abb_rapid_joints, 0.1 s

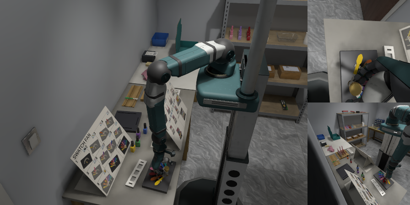R joints -45 84 101 -5 7, 268 238 84, -47 -37 -80, 62 50 -60, 46, tips 15 16 124, 23 77 126, 6 77 125. Torso joints 993. Base. Camera 105 1110 1193, 20 -77 -60, -97 -23 -3
MoveAbsJ [-45.4,83.8,101.4,-5.3,6.8], vmax, fine, tool0;
g_MoveTo 46.1;
Set_thumb [14.8,16.3,124.3];
Set_index [23.5,77.4,125.6];
Set_middle [5.9,77.3,125.1];
Set_torso [992.7];
Set_base [0.0,0.0,0.0];

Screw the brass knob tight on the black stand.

MoveAbsJ [-47.1,82.8,101.8,-4.6,-7.6], vmax, fine, tool0;
Set_thumb [14.7,16.3,124.1];
Set_index [23.5,77.5,125.6];
Set_middle [5.9,77.4,125.1];
